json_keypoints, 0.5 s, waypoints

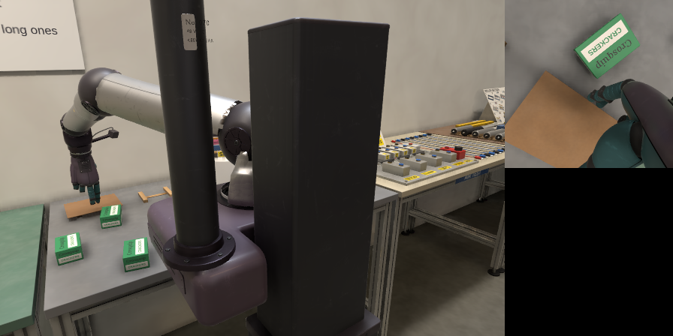R 760 230 921, 74 4 -67, -67 -4 -74, 96, tips 15 -12 123, 24 105 124, 6 106 125, -10 40 66, -21 39 60. Base. Camera -391 272 1275, 82 -49 -29, -52 -86 -3
{"arm": {"points": [671.5, 225.0, 1001.7, 799.2, 232.1, 964.4, 721.6, 227.7, 878.3], "thumb": [14.9, -12.3, 122.9], "index": [23.9, 105.4, 124.4], "middle": [6.4, 106.3, 125.4], "ring": [-9.9, 40.3, 66.1], "little": [-21.2, 38.9, 59.6]}, "base": [0.0, 0.0, 0.000]}

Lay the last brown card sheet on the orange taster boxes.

{"arm": {"points": [677.9, 225.8, 956.8, 805.7, 232.8, 919.5, 728.1, 228.5, 833.4], "thumb": [15.0, -11.8, 123.3], "index": [23.9, 105.6, 124.6], "middle": [6.4, 106.4, 125.4], "ring": [-10.0, 40.4, 65.4], "little": [-21.0, 38.9, 59.6]}, "base": [0.0, -0.1, 0.000]}
